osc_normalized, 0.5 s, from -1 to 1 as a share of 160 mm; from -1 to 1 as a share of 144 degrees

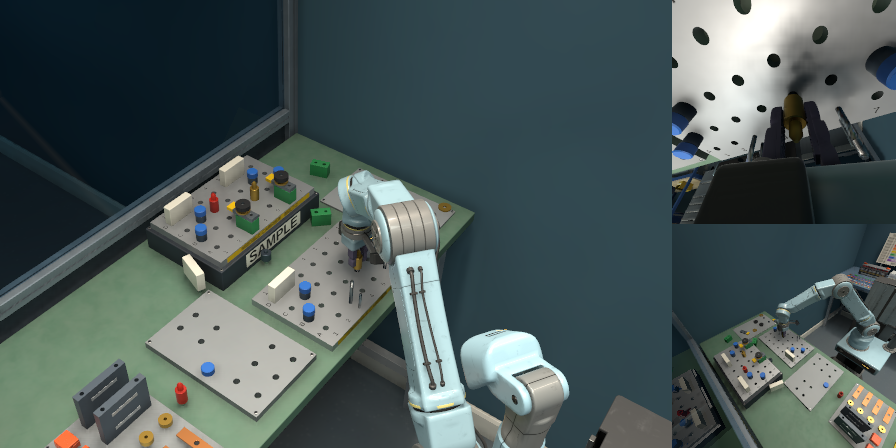R 501 -363 917, 1 0 -100, -25 -97 0, 21. Base. Camera -138 662 2070, 42 -63 -66, -81 -59 4

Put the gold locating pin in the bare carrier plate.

[-0.004, 0.002, -0.080, 0.000, 0.000, 0.000, 0.69, 0.000, 0.000, 0.000]
